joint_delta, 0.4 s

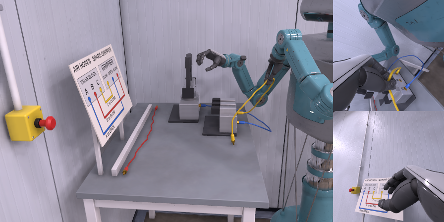R joints 27 16 -2 130 20 -48 43, 556 -189 1212, 75 57 -34, 59 -35 73, 26, tips 15 26 125, 21 67 126, 4 67 125. L joints 80 19 -49 120 93 -88 -28, 344 -11 1154, 28 -13 -95, 46 89 1, 0, tips 14 -42 125, 22 -48 125, 6 -48 126. Torso joints 333. Base. Camera 1096 1048 1520, -26 -90 -36, -95 29 -5

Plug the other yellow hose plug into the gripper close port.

R500500500500500500500499t500500500 L434537481507530492459500t504476490i497514493m499509495 B500500500
